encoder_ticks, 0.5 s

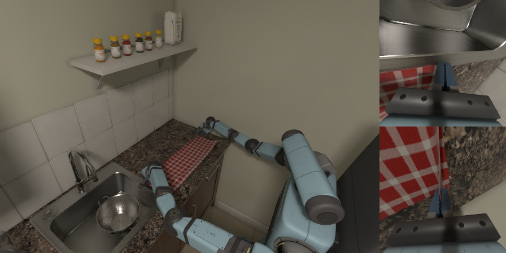R joints 59 31 -19 33 -139 66 -108, 830 -618 935, 45 1 -89, 89 0 45, 2. L joints 76 0 -87 38 62 -62 -46, 850 33 937, 42 -1 -91, 91 0 42, 2. Torso joints 350. Camera 200 655 1921, 42 -72 -54, -84 -53 6
2718,2403,1832,2428,462,2798,818,2,2909,2047,1057,2479,2752,1348,1527,2,350

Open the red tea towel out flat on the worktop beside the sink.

2733,2397,1829,2400,462,2789,807,22,2909,2038,1061,2457,2755,1353,1512,22,350
